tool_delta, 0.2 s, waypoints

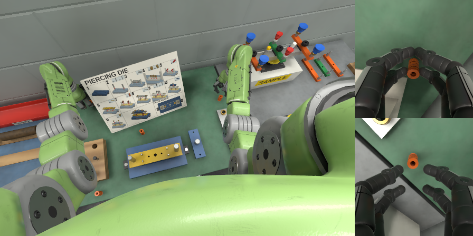R 244 756 475, 0 100 1, -90 0 44, 29, tips 18 -23 147, 18 22 146, -18 22 146, -18 -23 147. L -473 778 408, 0 100 0, -56 0 83, 0, tips 18 7 146, 18 -6 146, -18 -17 146, -18 16 146. Base. Head -13 67. Camera 826, 0 92 39, 100 0 0

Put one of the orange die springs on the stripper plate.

R500499500500500500501t500500500i500501500m500501499r500500500 L511471477500500500500t500497499i500503498m500504499r500496499 B500500500 E500500
